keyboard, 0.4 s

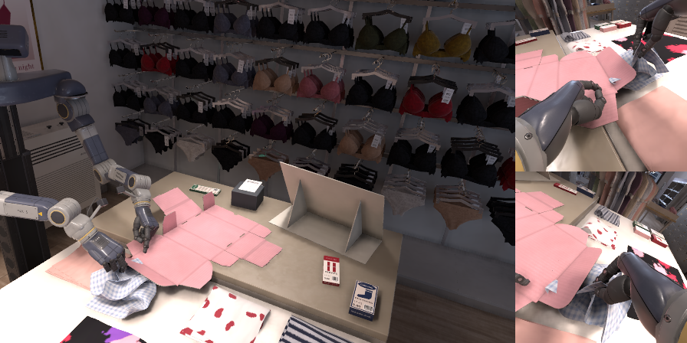R -371 764 901, 18 96 20, 88 -7 -47, 0, tips 10 33 125, 23 44 123, 7 50 126, -10 42 56, -22 42 51. L -384 818 1091, -28 85 -45, -82 3 57, 0, tips 33 -78 95, 27 -108 122, 5 -41 64, -10 -37 59, -22 -37 54. Base. Camera 820, 3 41 91, 100 -7 0

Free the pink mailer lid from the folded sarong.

R> a9 f27 s8 k4 j2 L> index 2 -2 -1
